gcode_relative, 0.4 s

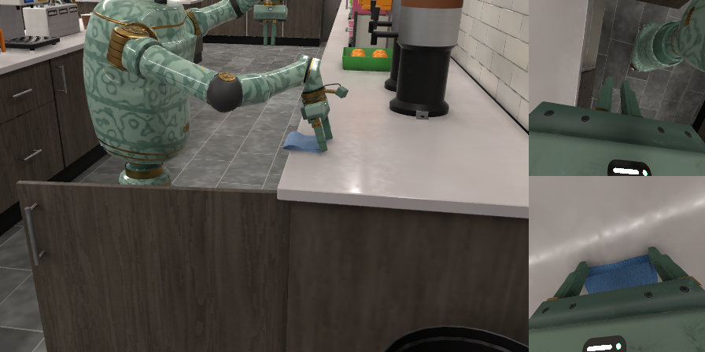R 613 -132 887, 29 -2 -96, -9 -100 0, 100. L 386 256 1106, 1 -29 -96, -100 0 -1, 14. Camera 659 -1584 1366, -14 91 -38, 99 16 1

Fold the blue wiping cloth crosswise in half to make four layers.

T1 G91 G1 X-18.2 Y0.8 Z-1.1 A0.0 B0.0 C0.9 S99.8
